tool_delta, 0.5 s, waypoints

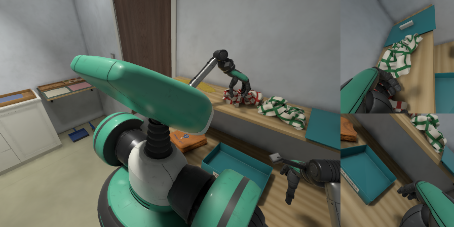R 392 485 328, 0 100 -1, 45 1 89, 96, tips 15 -12 123, 21 106 124, 4 106 125, -13 107 122, -28 104 102. L 343 323 725, 5 100 -1, -99 5 12, 38, tips 15 -20 125, 21 -73 125, 4 -73 125, -12 -74 122, -28 -76 109. Base. Camera 786, -1 51 86, 100 1 0

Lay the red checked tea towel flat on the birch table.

R500500501t500500500i500500500r500500500 L464480560500499501501t500500500i500499501m500500500r500500500l500500500 B500500500
